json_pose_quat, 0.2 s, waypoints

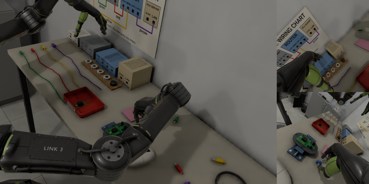R 552 -148 36, 0 0 -100, -28 96 0, 14, tips 15 26 124, 15 67 125, 6 43 74, -10 40 66, -21 39 59. L 483 216 239, 0 0 -100, -100 0 0, 96, tips 15 12 123, 21 -106 124, 4 -106 125, -13 -107 122, -28 -104 102. Base. Camera 153 -697 685, 44 67 -60, 87 -47 12
{"right": {"position": [0.552, -0.148, 0.036], "rotation": [0.000, 0.142, -0.990, -0.001], "gripper": 0.014, "thumb": [0.015, 0.026, 0.124], "index": [0.015, 0.067, 0.125], "middle": [0.006, 0.043, 0.074], "ring": [-0.010, 0.040, 0.066], "little": [-0.021, 0.039, 0.059]}, "left": {"position": [0.483, 0.216, 0.239], "rotation": [0.001, 0.707, -0.707, -0.001], "gripper": 0.096, "thumb": [0.015, 0.012, 0.123], "index": [0.021, -0.106, 0.124], "middle": [0.004, -0.106, 0.125], "ring": [-0.013, -0.107, 0.122], "little": [-0.028, -0.104, 0.102]}, "base": [0.000, 0.000, 0.000]}

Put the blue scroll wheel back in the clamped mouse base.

{"right": {"position": [0.552, -0.147, 0.027], "rotation": [-0.001, 0.147, -0.989, -0.001], "index": [0.015, 0.066, 0.125], "middle": [0.006, 0.044, 0.073], "ring": [-0.010, 0.040, 0.065], "little": [-0.022, 0.039, 0.059]}}
